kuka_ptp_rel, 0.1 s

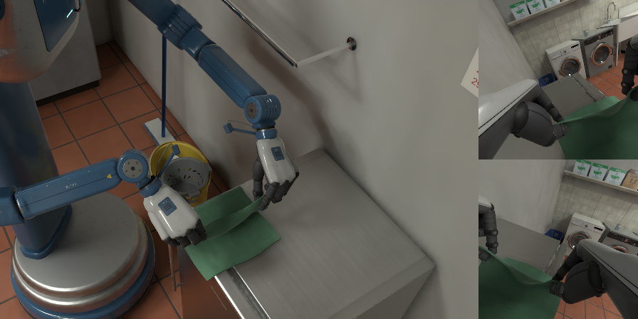R joints -6 27 -22 119 -17 -72 84, 620 -279 950, 33 16 -93, 71 -69 14, 0, tips 21 54 178, 25 73 178, 9 64 89, -14 61 79, -31 59 72. L joints 41 12 -54 72 56 -47 -3, 768 -132 954, -10 -28 -96, -71 70 -12, 0, tips 23 -52 177, 24 -73 178, 9 -64 89, -15 -61 79, -31 -59 73. Torso joints 634. Camera 845 -1044 2176, -11 65 -75, 98 22 4

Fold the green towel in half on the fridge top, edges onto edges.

R: PTP_REL {A1 0.45, A2 0.06, A3 0.50, A4 -1.58, A5 1.69, A6 1.09, A7 -0.20}
L: PTP_REL {A1 0.90, A2 -1.46, A3 -0.33, A4 -3.18, A5 0.89, A6 -0.26, A7 -1.32}
